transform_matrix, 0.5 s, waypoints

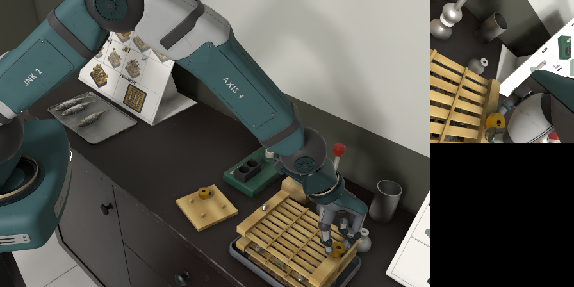R 655 -133 964, -8 -27 -96, 98 17 -13, 12, tips 15 27 124, 15 64 125, 7 45 63. Base. Camera 343 -625 1597, 12 79 -60, 99 -15 1
matrix: -0.200 0.977 -0.079 0.655 0.946 0.172 -0.273 -0.133 -0.253 -0.129 -0.959 0.964; gripper: 0.012; thumb: 0.015 0.027 0.124; index: 0.015 0.064 0.125; middle: 0.007 0.045 0.063
base: 0.000 0.000 0.000

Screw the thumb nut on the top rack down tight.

matrix: 0.066 0.988 -0.138 0.654 0.993 -0.080 -0.093 -0.134 -0.103 -0.131 -0.986 0.964; gripper: 0.000; thumb: 0.018 0.042 0.120; index: 0.018 0.051 0.121
